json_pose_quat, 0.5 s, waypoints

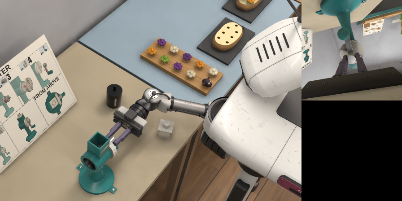R 561 95 150, 2 100 0, -100 2 0, 25. Base. Camera 54 907 1532, 28 -57 -77, -83 -55 11
{"arm": {"position": [0.561, 0.095, 0.150], "rotation": [0.505, -0.494, 0.507, 0.494], "gripper": 0.025}, "base": [0.000, 0.000, 0.000]}

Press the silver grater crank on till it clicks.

{"arm": {"position": [0.562, 0.105, 0.150], "gripper": 0.015}}
